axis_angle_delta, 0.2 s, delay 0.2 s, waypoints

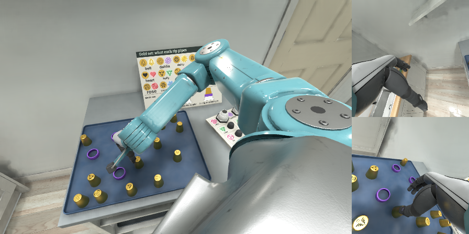R 420 -192 911, 0 0 -100, 98 -18 0, 50, tips 15 14 125, 21 79 126, 4 79 125. L 521 226 1426, 0 0 -100, -100 0 0, 96, tips 15 12 123, 21 -106 124, 4 -106 125. Base. Head -52 46. Camera 105 -63 1404, 43 -55 -72, -79 -62 0

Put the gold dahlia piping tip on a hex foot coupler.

right position: 1.8 9.0 -1.0; rotation: 0.39 -0.15 0.91 0.5; gripper: 5.0; thumb: 0.0 0.0 0.0; middle: 0.0 0.0 0.0
left position: -0.1 0.0 0.1; rotation: -0.27 -0.93 0.26 0.2
base: 0.0 0.0 0.0
